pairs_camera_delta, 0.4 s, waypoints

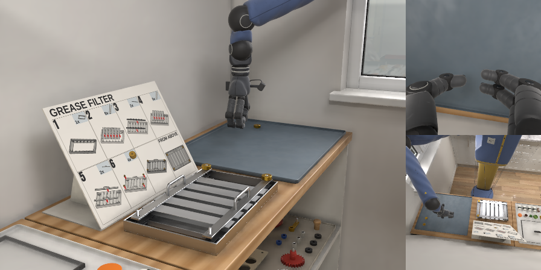R 127 -32 1584, 1 96 28, -36 26 -90, 26, tips 0 -25 158, 15 24 160, -15 23 160. Base. Camera 488, -1 -96 -28

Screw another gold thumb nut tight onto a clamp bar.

position x=+30 y=-17 z=+58 rotation rx=-0.2 ry=-23.9 rz=-7.2 thumb thumb_x=+0 thumb_y=-1 thumb_z=+0 index index_x=+0 index_y=+0 index_z=+0 middle middle_x=+0 middle_y=+0 middle_z=+0 | base forward=+0 left=+0 turn_left=+0.0
